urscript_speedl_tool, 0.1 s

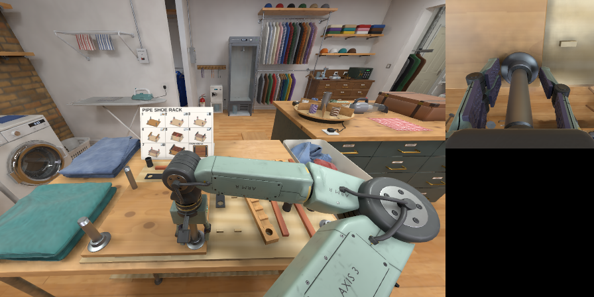R -83 452 243, 0 100 0, 100 0 0, 57. Base. Camera 511, 0 52 85, 100 0 0

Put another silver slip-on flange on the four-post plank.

speedl(in_tool([0.001, 0.005, -0.148, 0.00, 0.00, 0.00]), a=5)
rq_move(135)
set_base([0.000, 0.000, 0.00])
